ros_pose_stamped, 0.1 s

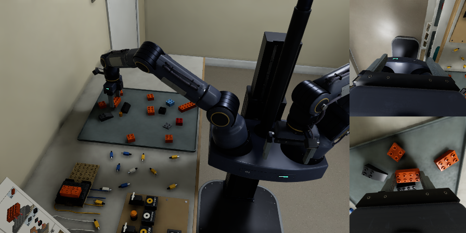R -169 -708 39, 0 0 -100, -99 15 0, 63. L 308 -21 264, 0 0 -100, 0 -100 0, 110. Base. Camera 945 -304 906, -77 -7 -64, -12 99 4
right_pose: {position: {x: -0.1693, y: -0.7077, z: 0.0390}, orientation: {x: -0.653, y: 0.757, z: 0.000, w: 0.001}}
right_gripper: {position: 0.0626}
left_pose: {position: {x: 0.3075, y: -0.0208, z: 0.2642}, orientation: {x: -1.000, y: 0.000, z: 0.000, w: 0.001}}
left_gripper: {position: 0.1100}
base: {forward: 0.0000, left: 0.0000, turn_left: 0.000}

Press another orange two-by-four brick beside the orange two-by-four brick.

right_pose: {position: {x: -0.1636, y: -0.7084, z: 0.0591}, orientation: {x: -0.654, y: 0.757, z: 0.000, w: 0.001}}
right_gripper: {position: 0.0526}
left_pose: {position: {x: 0.3077, y: -0.0209, z: 0.2642}, orientation: {x: -1.000, y: 0.000, z: 0.000, w: 0.000}}
base: {forward: -0.0002, left: 0.0000, turn_left: 0.001}
